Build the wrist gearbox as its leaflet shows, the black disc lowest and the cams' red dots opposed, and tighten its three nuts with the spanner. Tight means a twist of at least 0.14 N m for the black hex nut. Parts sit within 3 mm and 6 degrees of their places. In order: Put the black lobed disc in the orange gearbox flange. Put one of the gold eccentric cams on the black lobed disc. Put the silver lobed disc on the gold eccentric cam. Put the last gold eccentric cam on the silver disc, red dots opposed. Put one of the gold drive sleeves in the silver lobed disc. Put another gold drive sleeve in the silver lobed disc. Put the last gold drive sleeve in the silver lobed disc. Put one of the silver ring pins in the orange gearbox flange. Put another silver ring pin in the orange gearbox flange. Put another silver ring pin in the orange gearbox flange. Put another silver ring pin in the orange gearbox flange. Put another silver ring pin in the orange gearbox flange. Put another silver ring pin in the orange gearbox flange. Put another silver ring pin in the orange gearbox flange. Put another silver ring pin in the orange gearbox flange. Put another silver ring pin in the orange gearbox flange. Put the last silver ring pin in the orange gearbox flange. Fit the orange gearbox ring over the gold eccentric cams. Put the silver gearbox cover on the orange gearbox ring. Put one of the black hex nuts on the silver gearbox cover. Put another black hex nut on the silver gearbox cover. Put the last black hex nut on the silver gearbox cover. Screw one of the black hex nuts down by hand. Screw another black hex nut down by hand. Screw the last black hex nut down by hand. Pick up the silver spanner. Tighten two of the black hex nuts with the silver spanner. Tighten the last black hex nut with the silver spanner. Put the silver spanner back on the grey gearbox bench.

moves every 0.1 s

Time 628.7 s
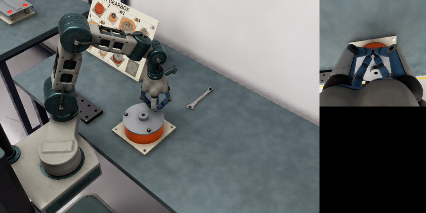C547 R498752493500600500500500400017t500482657i518500657m500518657r482500657e436654476

R500500500500439500500r499500500
R499500500500439500500
R500500500500439500500m500501500
R501500500500439500500
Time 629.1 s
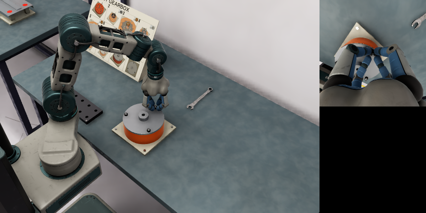C547 R498752493500600500578500438018t500482657i518500657m500518657r481500657e435655477

R500500500500439500500
R500500500500439500500
R501500500500440500500
R500500500500439500500
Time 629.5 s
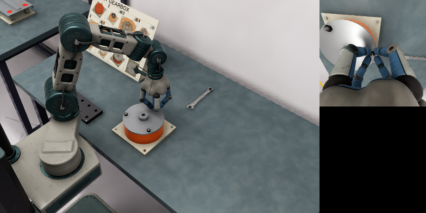C547 R498752493500600500599500511018t500482657i518500657m500519657r481500657e436654476

R500500500500439500500
R500500500500439500500
R500500500500439500500
R500500500500439500500e499502501
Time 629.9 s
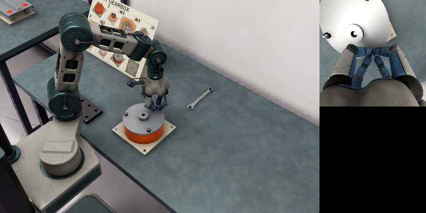C547 R498752493500600500543500590018t500482657i518500657m500519657r481500657e436653476

R500500500500440500500
R499500500500440500500
R500500500500439499500
R501500500500439499500
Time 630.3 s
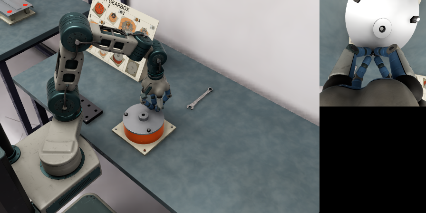C547 R498752493500600501457499591018t500482657i518500657m500519657r481500657e436653476

R500500500499439500500
R500500500499439500500
R500500500500439500500
R500500500500439500500
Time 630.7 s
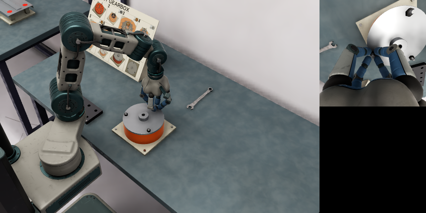C547 R498752493500600500403500523018t500482657i518500657m500519657r481500657e437653476

R500501499500453500500
R500503499500477500500
R500503500t500504500i496500500m500496500r504500500
hold
